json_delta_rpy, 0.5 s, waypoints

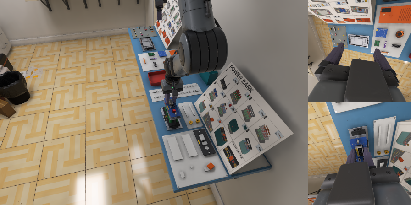R 68 -244 937, 0 0 -100, 97 -26 0, 26. L 325 329 1114, 20 30 -93, -41 -84 -35, 94. Base. Camera -316 -783 1622, 32 60 -73, 88 -48 0

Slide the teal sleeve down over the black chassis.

{"right": {"position": {"x": 5.5, "y": 2.8, "z": 19.3}, "rotation": {"roll": 0.2, "pitch": -0.7, "yaw": 0.0}}, "left": {"rotation": {"roll": -0.5, "pitch": 0.1, "yaw": 0.8}}, "base": {"forward": -0.2, "left": 0.3, "turn_left": 0.0}}
